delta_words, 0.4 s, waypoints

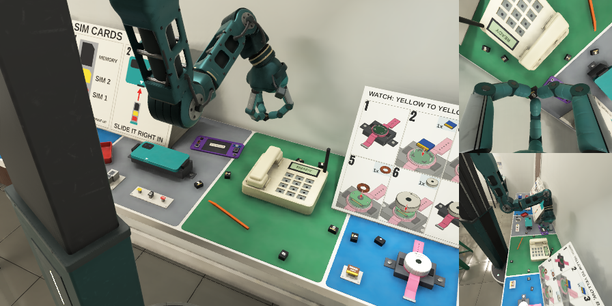R 91 582 909, 0 100 0, -97 0 26, 14, tips 0 -17 137, 10 6 137, -14 8 137. Base. Camera 734, 0 61 79, 100 0 0

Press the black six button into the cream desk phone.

R right 2 down 1 away 2 tipaway 0 close 14t500508495i499498500m508492493 B500500498
